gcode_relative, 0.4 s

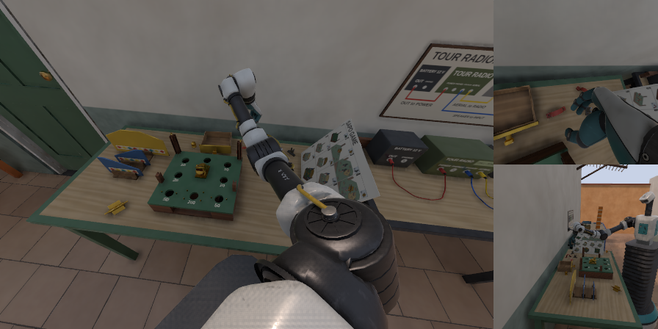R 541 -553 200, 8 33 -94, -6 -94 -34, 36, tips 15 21 124, 24 72 125, 6 72 125, -10 40 66, -22 39 59. Base. Head -46 46. Camera 74 -62 665, 45 -50 -74, -72 -70 4

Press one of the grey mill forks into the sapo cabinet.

G91 G1 X-55.4 Y-58.6 Z-35.5 A-5.9 B1.5 C-0.7 S24.2
M100 (thumb) 1.3 9.5 -2.1
M100 (index) -1.2 -4.7 -1.0
M100 (middle) 0.0 -4.9 -1.2
M100 (ring) 0.0 -0.1 -1.5
M100 (little) 0.7 0.0 -1.1
